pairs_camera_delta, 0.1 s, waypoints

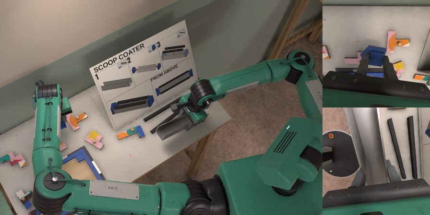R 91 56 1566, -25 52 82, -54 -77 33, 44. L -383 51 1520, -7 45 89, 91 -34 24, 32. Base. Camera 1498, 6 -45 -89

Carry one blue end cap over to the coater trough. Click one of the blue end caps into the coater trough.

R: position x=+3 y=-10 z=-5 rotation rx=-4.6 ry=-7.1 rz=+4.1 grip=-10 | L: position x=+24 y=+12 z=-8 rotation rx=-0.8 ry=+5.3 rz=+10.6 grip=-10 | base forward=+0 left=+1 turn_left=+0.0
